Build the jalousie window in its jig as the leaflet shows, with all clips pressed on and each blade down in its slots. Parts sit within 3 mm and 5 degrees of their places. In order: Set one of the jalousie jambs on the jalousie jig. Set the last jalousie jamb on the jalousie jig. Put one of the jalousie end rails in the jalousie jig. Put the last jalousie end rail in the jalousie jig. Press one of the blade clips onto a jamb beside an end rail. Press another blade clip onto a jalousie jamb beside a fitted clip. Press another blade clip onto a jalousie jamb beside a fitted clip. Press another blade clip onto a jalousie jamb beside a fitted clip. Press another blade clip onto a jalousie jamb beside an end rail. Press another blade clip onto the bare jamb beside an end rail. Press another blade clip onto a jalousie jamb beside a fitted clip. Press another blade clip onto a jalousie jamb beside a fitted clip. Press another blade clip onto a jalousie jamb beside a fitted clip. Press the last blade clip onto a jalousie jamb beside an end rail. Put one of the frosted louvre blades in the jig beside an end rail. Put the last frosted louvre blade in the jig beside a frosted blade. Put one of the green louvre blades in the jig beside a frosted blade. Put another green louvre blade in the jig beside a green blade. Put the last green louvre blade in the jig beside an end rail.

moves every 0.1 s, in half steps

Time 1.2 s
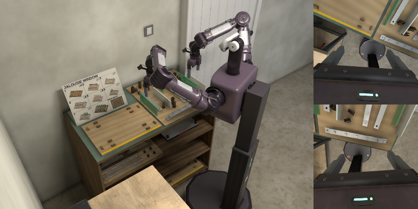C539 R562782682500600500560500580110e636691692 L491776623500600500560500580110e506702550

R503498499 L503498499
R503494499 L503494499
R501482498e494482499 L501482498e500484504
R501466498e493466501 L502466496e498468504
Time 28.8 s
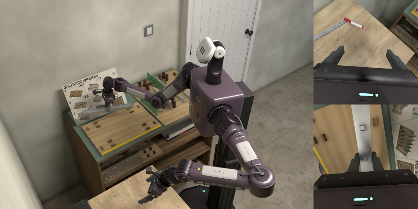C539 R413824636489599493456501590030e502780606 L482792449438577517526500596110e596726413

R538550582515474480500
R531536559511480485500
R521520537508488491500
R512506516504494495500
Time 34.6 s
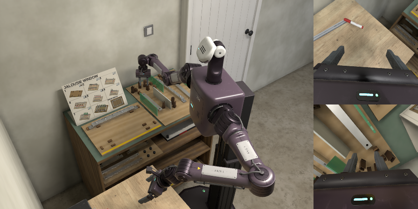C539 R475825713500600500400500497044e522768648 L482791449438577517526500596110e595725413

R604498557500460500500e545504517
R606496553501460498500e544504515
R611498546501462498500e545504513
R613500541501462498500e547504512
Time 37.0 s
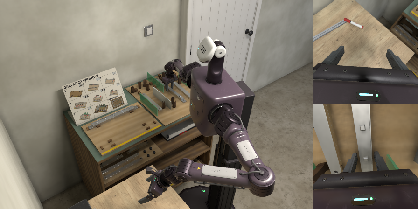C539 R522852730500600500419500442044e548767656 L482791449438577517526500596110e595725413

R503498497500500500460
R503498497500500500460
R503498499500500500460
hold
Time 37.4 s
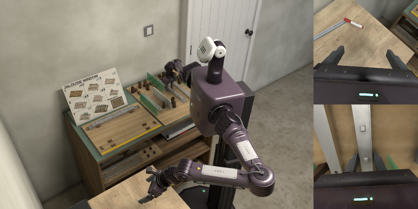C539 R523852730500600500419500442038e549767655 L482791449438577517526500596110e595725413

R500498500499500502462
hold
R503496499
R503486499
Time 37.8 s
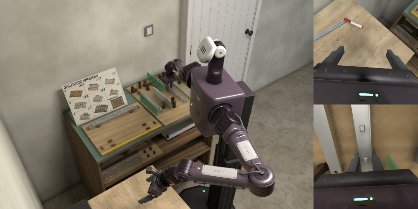C539 R522852730499600499419499442030e548767656 L482792449438577517526500596110e595725413

R503470499
R501448498
R502430496
R503426499e495504498
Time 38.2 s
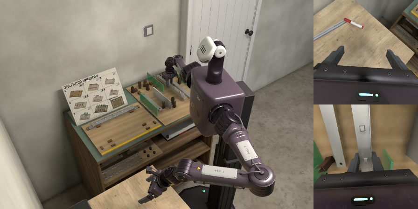C539 R522840730499600500419499442030e550768655 L482791449438577517526500596110e595725413

R503432499e487500501
R503450499
R500466500
R501482498
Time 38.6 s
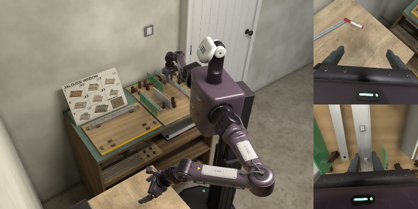C539 R522831730499600499419499442030e547767656 L482791449438577517526500596110e595725413

R503492499
hold
hold
R487486494504510500500e486516487
R467474490508522501500e468532473
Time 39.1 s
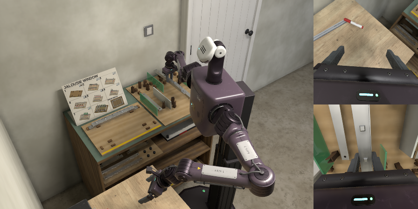C539 R521830730500600501417500445030e546768655 L482791450438577517526500596110e595725413

R446466485509536504500e449542458
R427460481512548507500e443542451
R417464475513554510500
R416472472513556515500
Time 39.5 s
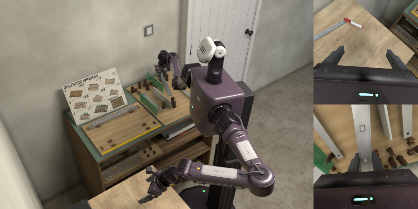C539 R508823727497600509404500471030e535777645 L482792449438577517526500597110e595725413

R420478469512558518500
R423482466509558519500
R424484464508556521500
R426486461507554525500
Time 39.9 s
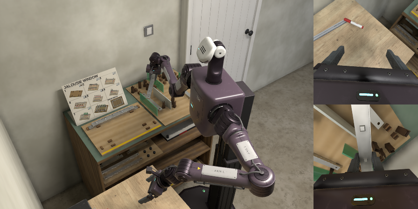C539 R487819719490597521403485521030e531784635 L482791449438577517526500597110e595725413

R429486458506554527500
R432486455505554528500
R438484453501552529500
R440484452497552531500
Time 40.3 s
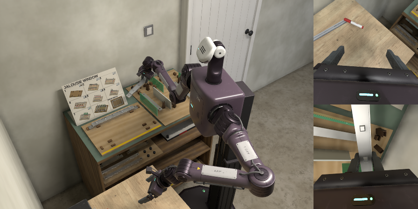C539 R473817711482594530422468554030e532789626 L482792449438577517526500597110e595725413

R440484447492552529500
R444488445484552526500
R447486442482552525500
R452486440481552522500
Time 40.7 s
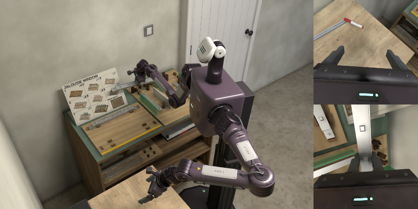C539 R458814698474591531464461585030e531792619 L482792449438577517526500597110e595725413

R455486439480550522500
R458486436479552523500
R463488436477552523500
R465492435478552521500
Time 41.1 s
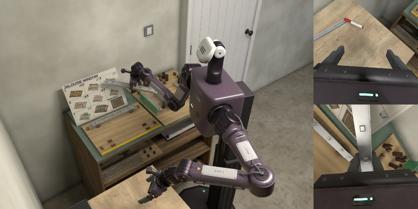C539 R449811686471591528503471596030e529793614 L482792449438577517526500596110e595725413

R468500434478552521500
R473510431476552520500
R477514433475552517500
R480516432475552517500
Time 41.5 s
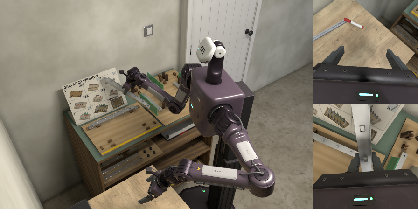C539 R441813669467592524550495587030e530794609 L482792449438577517526500596110e595725413

R484516432475552517500
R487516431473550517500
R489516430472550514500
R494516430471552511500
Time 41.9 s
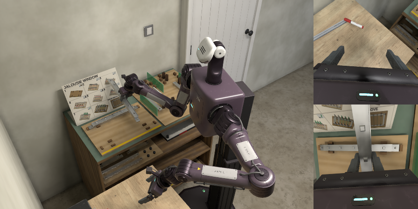C539 R438817655464591519576516563030e532796604 L482792449438577517526500596110e595725413

R499516432472552505500
R502516431470552498500
R507518433472552494500
R512518433473554492500
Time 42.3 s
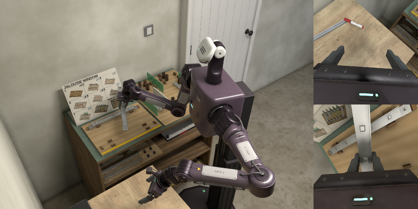C539 R437822638470595512595528516030e533796605 L482792449438577517526500596110e595725413

R515518432474554491500
R516516435476554490500
R520516435481556489500
R525516434483556488500
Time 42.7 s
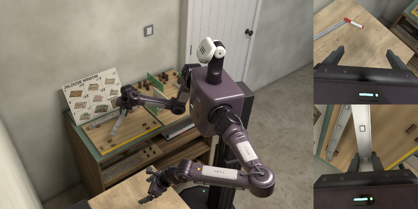C539 R441826622481598505593519470030e532795609 L482792449438577517526500596110e595725413

R528516436485556485500
R529514439487556485500
R529514443491554485500
R531514450493550486500
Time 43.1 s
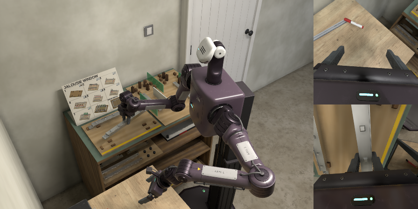C539 R446830610492600502576507435030e530793615 L482792449438577517526500596110e595725413

R523508462496538489500e496498500
R515504476497524492500e500502491
R509502489
R505498498500502500500
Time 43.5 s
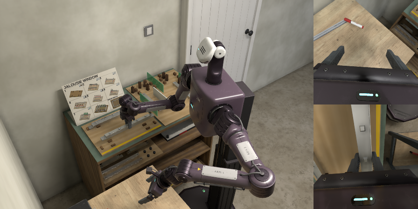C539 R450832602500600500557500418030e530793615 L482792449438577517526500596110e595725413

hold
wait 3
R501498503
hold
R501498503
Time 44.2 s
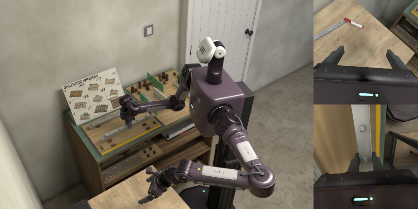C539 R450832602500600500557500418030e531793615 L482792449438577517526500596110e595725413

hold
hold
R501524503498502499500
R501550503
R502552501
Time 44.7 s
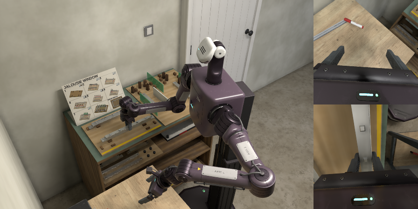C539 R450838603501600499556499417030e531794610 L482792449438577517526500596110e595725413

R502542501
R501534503
R503526503
R504520502
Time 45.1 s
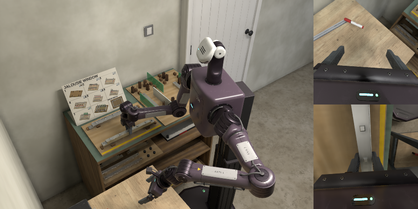C539 R450846603501600499556499417030e532796603 L482792449438577517526500596110e595725413

R502516501
R502512501
R501510503
R502508501
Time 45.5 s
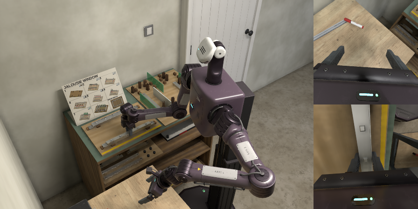C539 R450850603500600499557499418030e533796600 L482792449438577517526500596110e595725413

R502506501
R501502503
hold
hold
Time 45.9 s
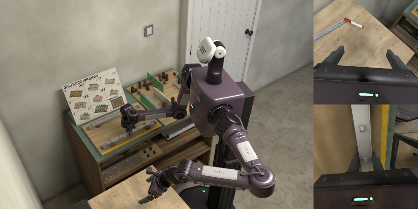C539 R450851603501600500557499418030e532796599 L482792449438577517526500596110e595725413

R501502503500500500515
hold
hold
hold
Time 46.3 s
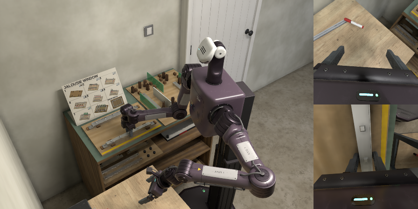C539 R450851603501600500557499418043e532796599 L482792449438577517526500596110e595725413

R502500501
R502498501
hold
hold
R501478503
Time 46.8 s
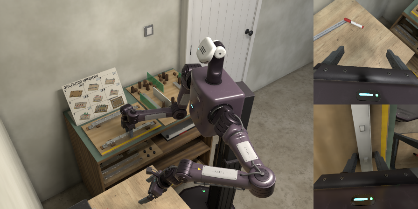C539 R450851603501600500557499418045e532796599 L482792449438577517526500596110e595725413

R502454505
R513434519499496502500
R530424535501488503500
R554440561504478502500
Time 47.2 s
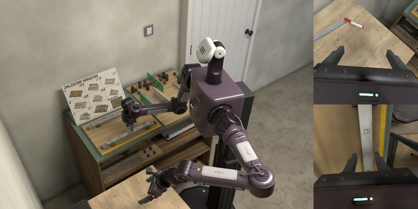C539 R452840605500600500559500419045e535795612 L482792449438577517526500596110e595725413

R575466583508470501500
R582478593510468502500
R580478596512468503500
R582478597516466503500
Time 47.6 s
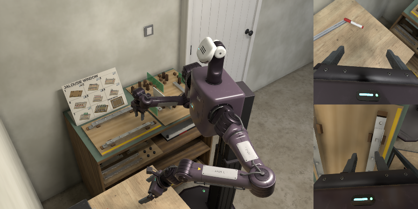C539 R469831626496600507577508437045e553793622 L482791449438576517526500596110e595725413

R582480597518466499500
R582480597517468496500
R584482598516468494500
R585486601517468492500
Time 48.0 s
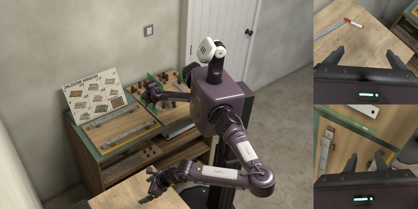C539 R487827646494598518591513459045e571790621 L482792449438577517526500596110e595725413

R585492601517468490500
R585496601517468490500
R585498601515466491500
R585500599515466491500
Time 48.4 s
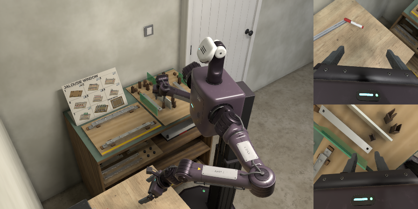C539 R503825665494596527598511482045e576792606 L482792449438577517526500596110e595725413

R585504599515468491500
R585512599513468490500
R587522595511468490500
R586532592507468488500
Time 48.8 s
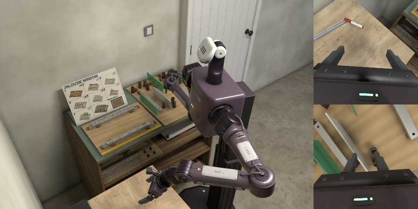C539 R523827689492593535599505511045e556798591 L482792449438577517526500597110e595725413

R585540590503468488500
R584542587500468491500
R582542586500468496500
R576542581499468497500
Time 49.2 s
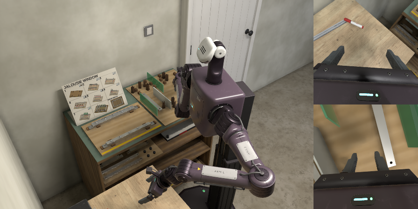C539 R541835708489594533594499535045e537797603 L482792449438577517526500596110e595725413

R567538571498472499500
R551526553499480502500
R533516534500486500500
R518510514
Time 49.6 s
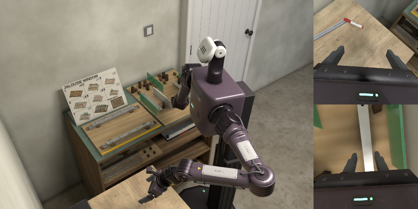C539 R551841720483594529587500549045e536793618 L482791449438577517526500596110e595725413

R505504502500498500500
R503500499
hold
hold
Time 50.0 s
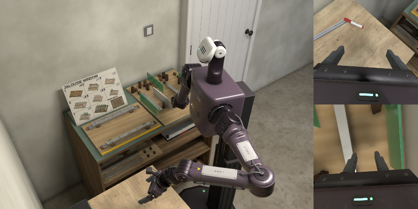C539 R552841721483594529586500551045e536793619 L482792449438577517526500596110e595725413

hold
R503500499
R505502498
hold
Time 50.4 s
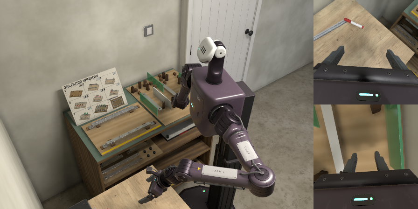C539 R553842721483594529586500551045e536793619 L482792449438577517526500596110e595725413

hold
hold
R486500496
R468500493500498500500
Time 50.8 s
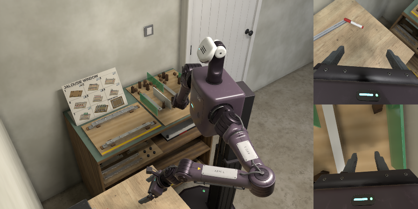C539 R551842720483594529586500551045e536793618 L482791449438577517526500596110e595725413

R449500486500496500500
R433498484500494500500
R427500481499494502500
R431500483501494503500
